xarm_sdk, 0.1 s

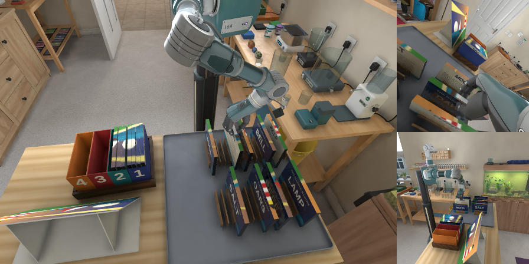R 424 -130 160, -1 0 -100, -26 -97 0, 9, tips 15 35 123, 23 58 125, 7 58 124, -10 40 63, -21 39 57. Base. Camera 844 -474 757, -60 27 -76, 40 92 1
arm.set_servo_cartesian([423.7, -130.1, 160.4, 179.9, 0.4, -15.2])
arm.set_gripper_position(77)
arm.move_thumb(15.3, 34.5, 123.2)
arm.move_index(23.3, 58.2, 124.8)
arm.move_middle(6.7, 58.2, 124.3)
arm.move_ring(-9.7, 39.9, 63.1)
arm.move_little(-20.7, 38.8, 57.1)
base.move(0.0, 0.0, 0.0)

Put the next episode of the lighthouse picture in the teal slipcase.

arm.set_servo_cartesian([422.5, -137.2, 223.0, 179.9, 0.5, -15.2])
arm.set_gripper_position(0)
arm.move_thumb(18.2, 57.6, 113.3)
arm.move_index(21.5, 45.2, 120.6)
arm.move_middle(5.6, 46.2, 119.3)
arm.move_ring(-9.8, 40.1, 60.8)
arm.move_little(-20.4, 39.5, 54.9)
base.move(0.0, 0.2, 0.0)
